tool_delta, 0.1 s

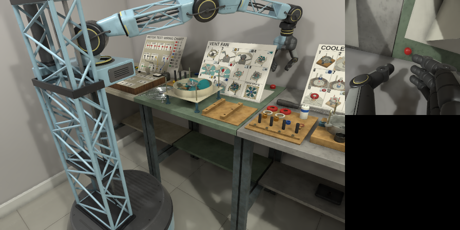R 575 389 1287, 3 99 15, -87 -5 49, 40, tips 0 -33 176, 30 31 178, 0 31 178, -30 31 178. Camera 1322, -4 45 89, 100 8 0

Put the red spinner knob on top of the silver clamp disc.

R502498540502500499501t500500500i500501500m500500500r500500500
